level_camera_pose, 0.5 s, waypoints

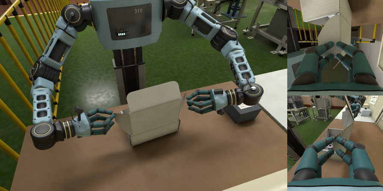R -145 510 394, 83 26 49, 51 -2 -86, 4, tips 18 -10 131, 19 10 131, -19 10 131, -19 -10 131. L 179 513 468, -96 28 9, -11 -5 -99, 4, tips 18 10 131, 19 -10 131, -19 -10 131, -19 10 131. Base. Camera 696, -2 70 71, 100 3 0
R464627349583526549551498414004t500500500i500500500m500500500r500500500 L545628367404528509489495401004t500500500i500500500m500500500r500500500 B500500500

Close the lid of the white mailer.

R466628349581528553556495417004i500501500 Li500499500
